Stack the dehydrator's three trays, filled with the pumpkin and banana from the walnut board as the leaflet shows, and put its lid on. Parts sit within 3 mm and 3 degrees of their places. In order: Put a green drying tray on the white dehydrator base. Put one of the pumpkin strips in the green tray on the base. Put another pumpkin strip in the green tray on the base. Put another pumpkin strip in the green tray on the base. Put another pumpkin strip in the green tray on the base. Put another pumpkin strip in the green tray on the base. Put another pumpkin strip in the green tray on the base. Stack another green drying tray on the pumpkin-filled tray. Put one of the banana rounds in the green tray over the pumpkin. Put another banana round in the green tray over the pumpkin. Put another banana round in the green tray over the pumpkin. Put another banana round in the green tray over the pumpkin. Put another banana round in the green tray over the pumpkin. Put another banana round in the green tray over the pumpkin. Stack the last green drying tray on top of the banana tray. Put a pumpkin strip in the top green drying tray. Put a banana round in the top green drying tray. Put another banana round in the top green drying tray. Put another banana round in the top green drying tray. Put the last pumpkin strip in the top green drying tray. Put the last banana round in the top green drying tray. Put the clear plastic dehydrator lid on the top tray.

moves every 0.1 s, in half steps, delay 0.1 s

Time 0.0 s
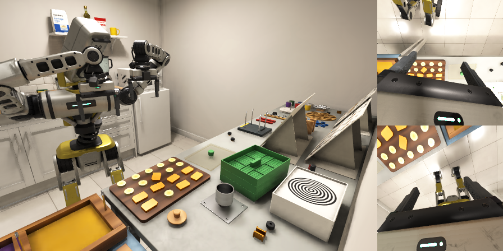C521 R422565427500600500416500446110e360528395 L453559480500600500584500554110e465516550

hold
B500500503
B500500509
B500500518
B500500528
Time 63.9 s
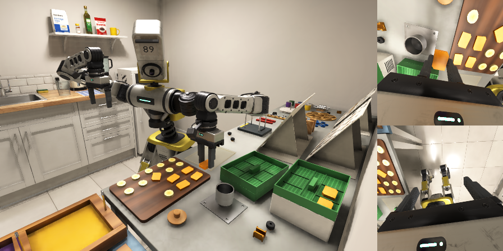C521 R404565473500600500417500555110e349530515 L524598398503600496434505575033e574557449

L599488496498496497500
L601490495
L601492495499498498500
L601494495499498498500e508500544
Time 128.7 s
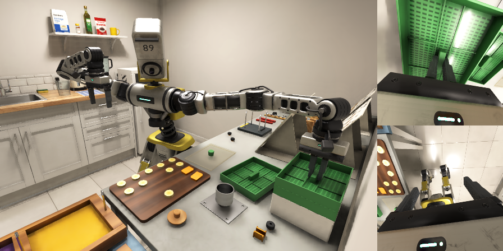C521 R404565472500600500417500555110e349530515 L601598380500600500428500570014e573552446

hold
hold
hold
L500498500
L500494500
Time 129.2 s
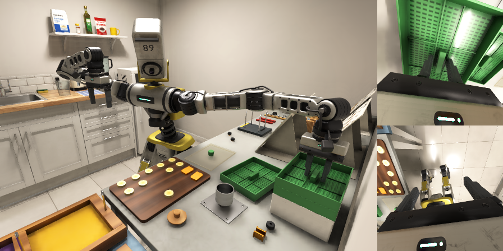C521 R404565472500600500417500555110e349530515 L601598380500600500428500570034e573552446

L500488500
L500478500
L500468500
L500458500
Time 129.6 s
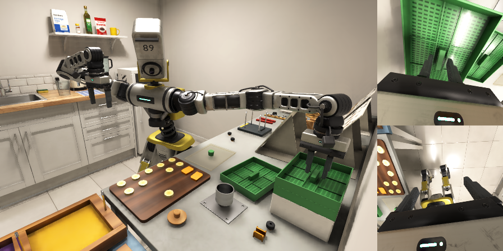C521 R404565472500600500417500555110e349530515 L601594380500600500428500570034e572551445

L490454503500500500506
L461464511
L434480521500500500503
L413494524
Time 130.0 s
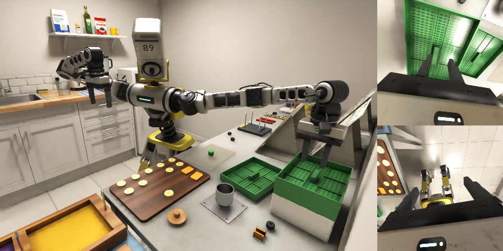C521 R404565472500600500417500555110e349530515 L594586382500600500428500570041e574548450

L404500521e510478547
L401504518
L399506515
L399506512
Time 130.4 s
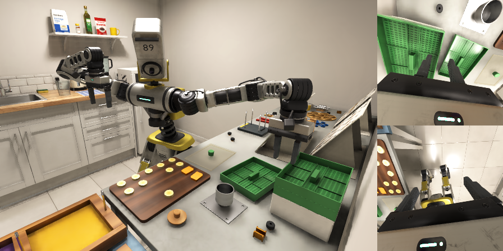C521 R404565472500600500417500555110e349529515 L573586386500600500428500570041e575545457

L400508509
L397510509
L399514508e497512480
L399518505
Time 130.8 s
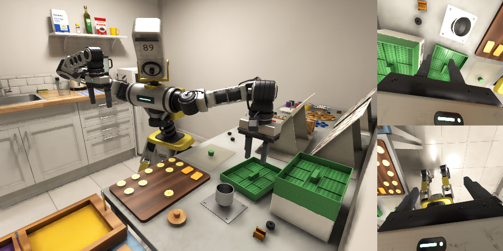C521 R404565472500600500417500555110e349530515 L551589388500600500428500570041e575545455

L399522505
L402526505
L404530504
L405534503
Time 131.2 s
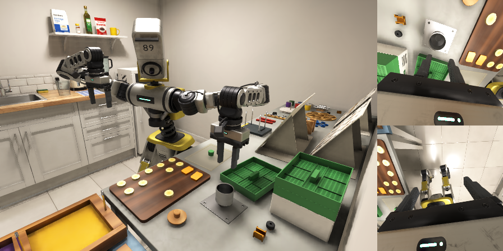C521 R404565472500600500417500555110e349530515 L529594389500600500428500570041e572549446

L405536503
L405538503
L405538506
L408538506
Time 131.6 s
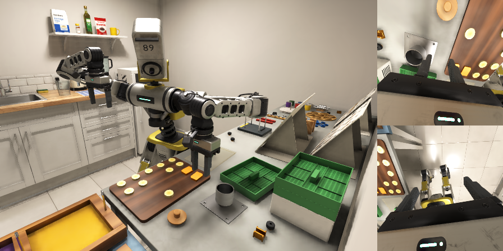C521 R404565472500600500417500555110e349530515 L508602390500600500428500570041e566559432

L410538506
L419540508e451548447
L430540507
L449540505
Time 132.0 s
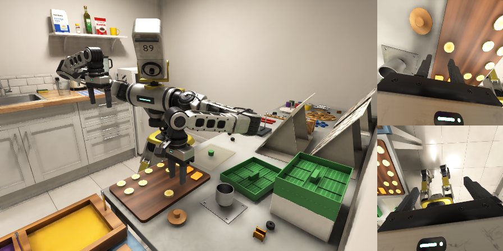C521 R404565472500600500417500555110e349530515 L491611392500600500428500570041e555570420

L469542505
L487540502
L496536501
L500530500
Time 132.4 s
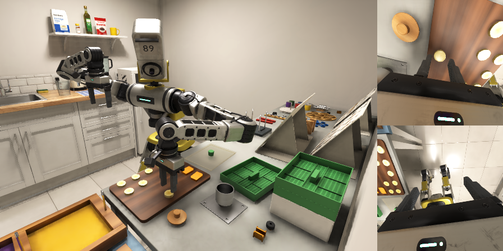C521 R404565472500600500417500555110e349530515 L486619392500600500428500570041e553574419

L501524502
L501518502
L500514500
L500510500500498500500
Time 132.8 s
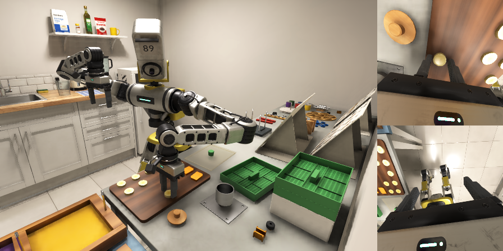C521 R404565472500600500417500555110e349530515 L486624392500600500428500570041e553574419

L500506500
hold
hold
L500500500500500500495
hold
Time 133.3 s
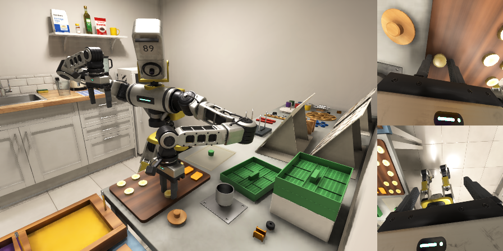C521 R404565472500600500417500555110e349530515 L486625392500600500428500569040e553574419

L500500500500500500495
hold
L500500500500500500495
hold
L500500500500500500495
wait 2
L500496500
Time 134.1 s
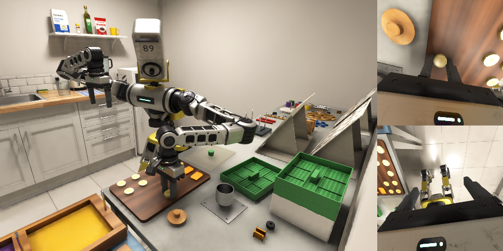C521 R404565472500600500417500555110e349530515 L486625392500600500428500569032e553575419

L500492500
L499488498
L500482500
L500474500
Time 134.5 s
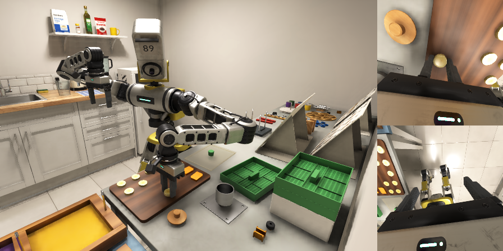C521 R404565472500600500417500555110e349530515 L486622392500600500428500569032e553574419

L504466499
L514460495
L528458491
L545460487499500498500
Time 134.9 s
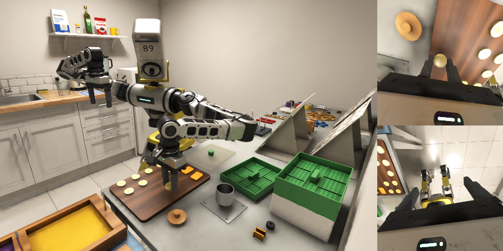C521 R404565472500600500417500555110e349530515 L490614391500600500428500569032e555571420

L557462483
L569460482498500497500
L576458479
L579458479498502497500
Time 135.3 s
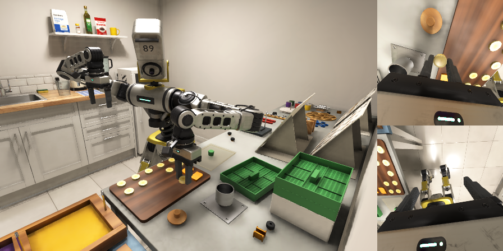C521 R404565472500600500417500555110e349530515 L504605387501600498428502569032e562564427

L582458480
L582460480498500497500
L582462480
L583464478498500497500
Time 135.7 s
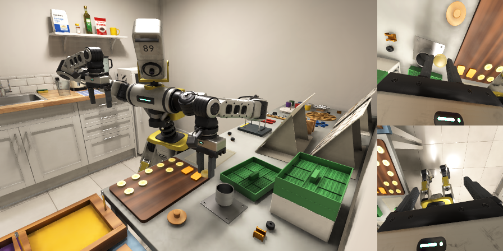C521 R404565472500600500417500555110e349530515 L522596383503600497428504570032e568557436

L585466480498500497500
L586470482498500497500
L586474482498500497500
L587480480498500497500
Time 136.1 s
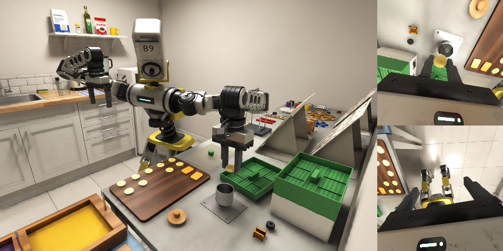C521 R404565472500600500417500555110e349530515 L540589379504600495428506570032e571553442

L588486478498500497500
L589492476
L589496476498500497500
L589498476
